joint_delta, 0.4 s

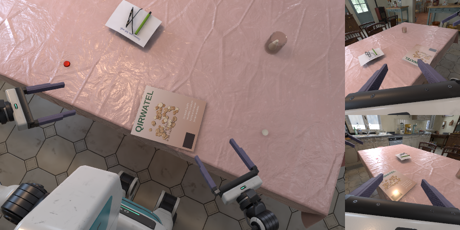R joints -17 59 23 136 -83 49 -19, 416 -190 231, 56 74 -36, 76 -64 -13, 128. L joints -28 46 63 130 -73 80 -30, 366 355 254, 67 -56 -48, -64 -77 1, 101. Torso joints 305. Camera 289 -87 1081, 21 10 -97, 41 -91 0

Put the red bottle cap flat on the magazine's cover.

L478525365519270377679454
